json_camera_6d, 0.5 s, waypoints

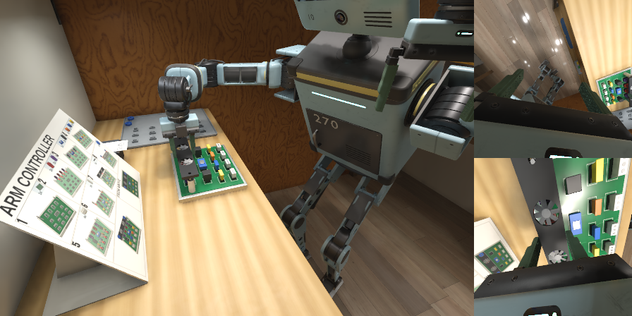R -176 -20 766, 1 84 55, 95 -18 27, 50. L 298 -81 370, 0 84 54, -94 -19 29, 110. Base. Camera 1293, 0 -84 -54
{"right": {"position": [-0.176, -0.020, 0.766], "rotation": [-0.323, -0.519, 0.792, 0.946, -0.182, 0.267], "gripper": 0.050}, "left": {"position": [0.298, -0.081, 0.370], "rotation": [-0.350, 0.509, -0.787, -0.937, -0.188, 0.295], "gripper": 0.110}, "base": [0.000, 0.000, 0.000]}

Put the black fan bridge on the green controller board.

{"right": {"position": [-0.175, -0.015, 0.770], "rotation": [-0.323, -0.518, 0.792, 0.946, -0.182, 0.267], "gripper": 0.039}, "left": {"position": [0.297, -0.081, 0.370], "rotation": [-0.350, 0.509, -0.787, -0.937, -0.188, 0.295], "gripper": 0.110}, "base": [0.000, 0.000, 0.000]}
